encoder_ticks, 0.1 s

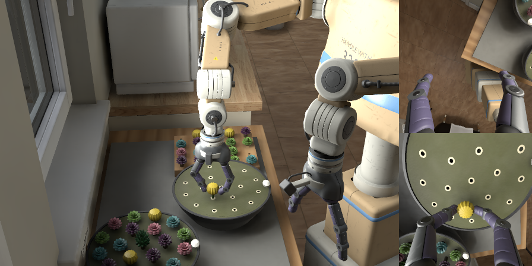R joints 88 12 -117 78 -63 3 21, 420 -171 123, 0 0 -100, -71 70 0, 27, tips 0 -22 146, 0 22 146. L joints 117 24 -120 96 -69 23 -111, 419 233 300, 0 0 -100, 0 -100 0, 126, tips 0 75 146, 0 -74 147. Torso joints 629. Base. Camera 956 805 982, -39 -76 -53, -88 47 -2
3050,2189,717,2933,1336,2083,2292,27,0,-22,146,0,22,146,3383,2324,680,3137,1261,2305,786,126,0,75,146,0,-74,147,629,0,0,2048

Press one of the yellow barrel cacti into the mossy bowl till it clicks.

3046,2187,716,2927,1338,2083,2290,13,0,0,137,0,-9,132,3383,2324,680,3137,1261,2305,786,126,0,75,146,0,-74,147,629,0,0,2048
